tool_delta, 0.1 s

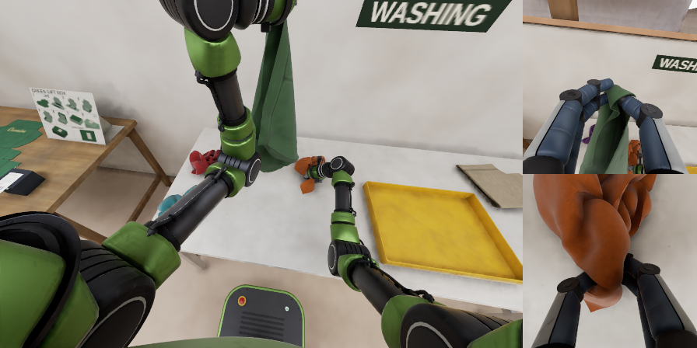R 264 763 557, 5 93 37, 99 0 -15, 0, tips 0 -7 147, 12 6 148, -12 4 146. L 25 68 507, 13 14 98, 99 0 -14, 0, tips 0 6 146, 12 -4 147, -12 -3 147. Base. Head 8 52. Camera 790, 0 79 61, 100 0 0

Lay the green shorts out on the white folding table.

R524506486t500519491i500484493m500489495 L501500500500500500501t500468478i500525485m500526484 B500500500
